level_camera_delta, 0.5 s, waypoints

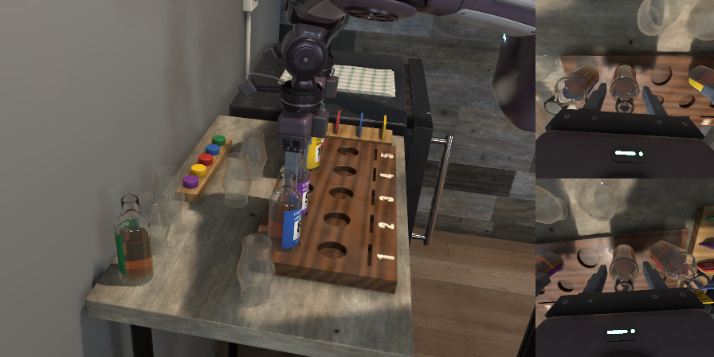R 102 449 1007, 0 100 0, 21 0 98, 65. L 66 447 823, 0 100 0, 27 0 96, 64. Base. Camera 1414, 2 49 87, 100 -4 0

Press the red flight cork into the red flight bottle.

R500457500500500500500 L499457501 B500500500
